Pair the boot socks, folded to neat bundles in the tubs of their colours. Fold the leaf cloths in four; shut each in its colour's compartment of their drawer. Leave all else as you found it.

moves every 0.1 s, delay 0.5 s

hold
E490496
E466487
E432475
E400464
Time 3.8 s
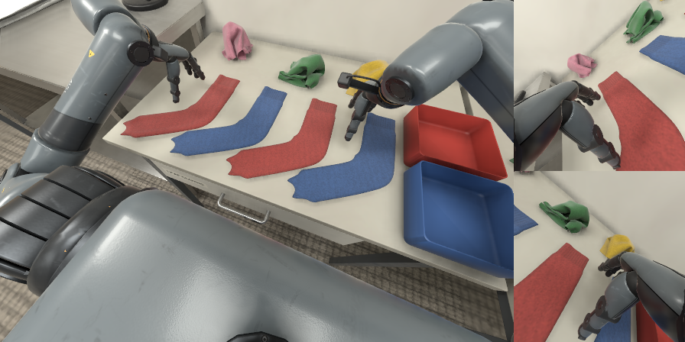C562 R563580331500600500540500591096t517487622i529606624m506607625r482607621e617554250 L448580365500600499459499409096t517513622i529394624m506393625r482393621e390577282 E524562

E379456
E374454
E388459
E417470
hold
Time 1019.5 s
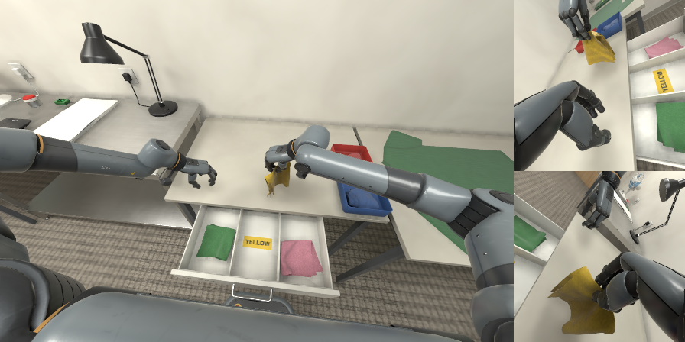C550 R517623354509598519410500543000t517540622i524558624m506556623r486543556e604570280 L447638350497600498409496459033t517478623i526429625m506428625r487460567e389532287 E506550

R489503474497516498500
R489502474497516498500
R490502474498516498500
R491503474498516498500
R492503473498517498500
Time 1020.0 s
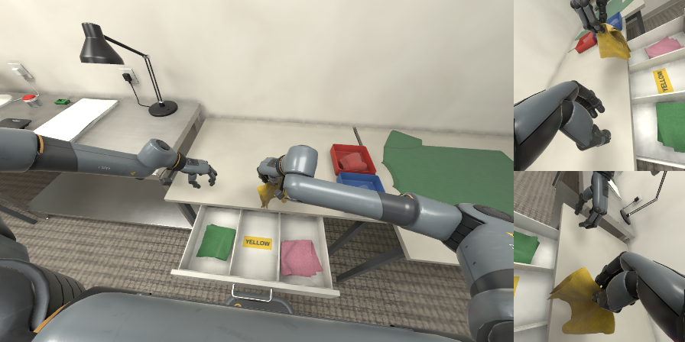C550 R511623339516598513427503568000t516540622i524557624m506556623r486543556e603577276 L447638350497600498409496459033t517478623i526429625m506428625r487460567e389532287 E506550

R492503472498516498500
R492503472497516498500
R492504471495516499500e480514501
R493505471495516499500
R493505471495515499500
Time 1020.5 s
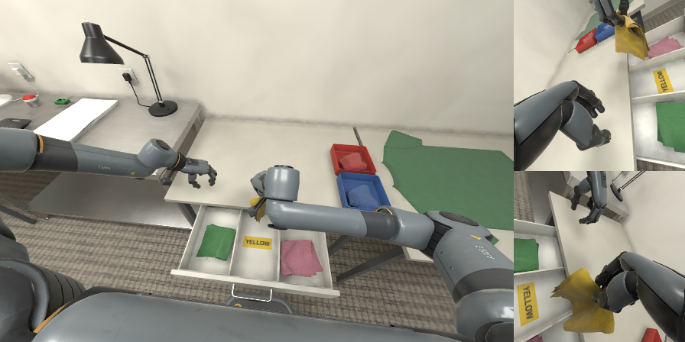C550 R506624324522598503451508587000t516540622i524557624m506556623r486543556e596586277 L447638350497600498409496459033t517478623i526429625m506428625r487460567e389532287 E506550

R494506470495515500500
R494506470495515500500e483513495
R494505472495514500500e491491515
R495505475496512499500e496473530
R498504481497510499500e497473526
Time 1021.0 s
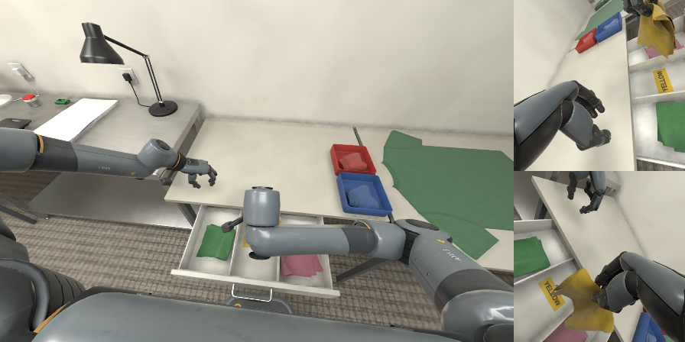C550 R502627308522597490480515597000t515540622i524557624m506556623r486543556e586594277 L447638350497600498409496459033t517478623i526429625m506428625r487460567e389532287 E506550

R499503487497508500500e497482517
R500502493498504500500e498490509
hold
hold
R500500500
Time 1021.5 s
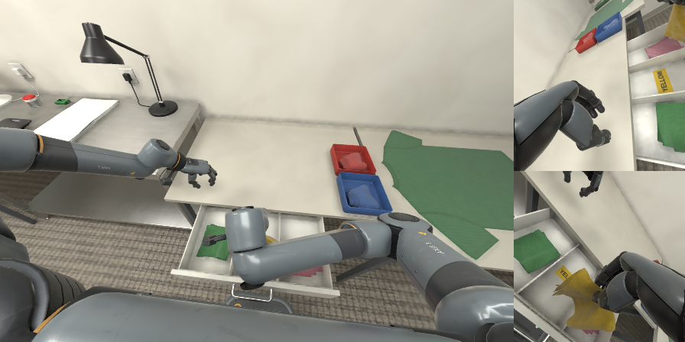C550 R499630293518596478504522597000t515539622i524557624m506556623r486543556e580594281 L447638350497600498409496459033t517478623i526429625m506428625r487460567e389532287 E506550

hold
B497500500
B486500500
B470500500
B457500500
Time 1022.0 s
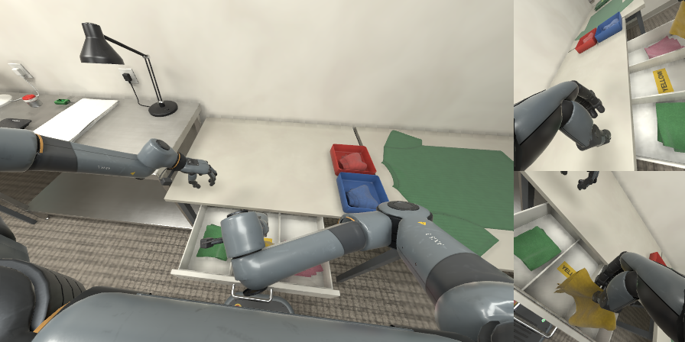C550 R499630291517595475509524597000t515539622i524557624m506556623r486543556e579589285 L447638350497600498409496459033t517478623i526429625m506428625r487460567e389532287 E506550

B449500500
B447500500
B451500500
B461500500
B476500500
